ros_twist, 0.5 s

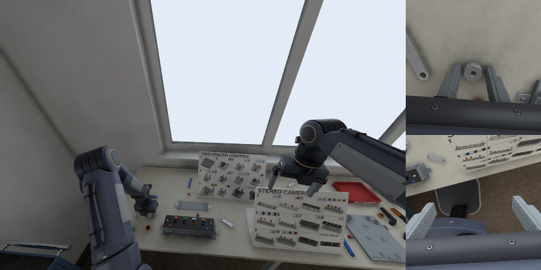R 400 -197 428, 0 0 -100, 0 -100 0, 110. L 372 411 15, -1 0 -100, 16 -99 0, 35. Base. Camera 59 22 831, 81 20 -55, 24 -97 0

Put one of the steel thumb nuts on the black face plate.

right_twist: {linear: {x: 0.000, y: 0.000, z: 0.000}, angular: {x: 0.00, y: 0.00, z: 0.00}}
right_gripper: {position: 0.110}
left_twist: {linear: {x: 0.000, y: 0.000, z: 0.000}, angular: {x: 0.00, y: 0.00, z: 0.00}}
left_gripper: {position: 0.000}
cmd_vel: {linear: {x: 0.000, y: 0.000}, angular: {z: 0.000}}
